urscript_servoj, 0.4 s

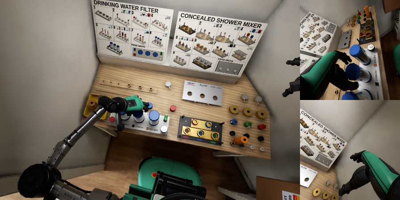R joints -31 138 48 94 94 -53 48, 585 -208 466, 21 0 -98, 98 0 21, 96, tips 15 -12 123, 21 106 124, 4 106 125, -13 107 122, -28 104 102. L joints 98 91 -106 114 110 -51 -42, 400 317 175, -1 1 -100, -57 82 1, 66, tips 15 -6 124, 23 -87 126, 6 -87 126, -10 -41 65, -22 -40 58. Torso joints 330. Base. Camera 204 191 1023, 30 9 -95, 25 -97 -1
servoj([-0.5353, 2.4031, 0.8442, 1.6462, 1.6385, -0.9334, 0.8461]) # right
rq_move(0) # right
set_thumb([0.015, -0.012, 0.123]) # right
set_index([0.021, 0.106, 0.124]) # right
set_middle([0.004, 0.106, 0.125]) # right
set_ring([-0.013, 0.107, 0.122]) # right
set_little([-0.028, 0.104, 0.102]) # right
servoj([1.7170, 1.5861, -1.8475, 1.9941, 1.9118, -0.8971, -0.7256]) # left
rq_move(78) # left
set_thumb([0.015, -0.006, 0.124]) # left
set_index([0.023, -0.087, 0.126]) # left
set_middle([0.006, -0.087, 0.126]) # left
set_ring([-0.010, -0.041, 0.065]) # left
set_little([-0.022, -0.040, 0.058]) # left
set_torso([0.330])
set_base([0.000, 0.000, 0.0000])

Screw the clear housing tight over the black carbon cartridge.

servoj([-0.5338, 2.4041, 0.8450, 1.6451, 1.6390, -0.9349, 0.8456]) # right
servoj([1.7122, 1.6881, -1.8607, 2.2627, 1.1856, -0.8241, 0.4237]) # left
rq_move(79) # left
set_little([-0.022, -0.039, 0.060]) # left
set_torso([0.329])
set_base([0.000, 0.000, 0.0004])
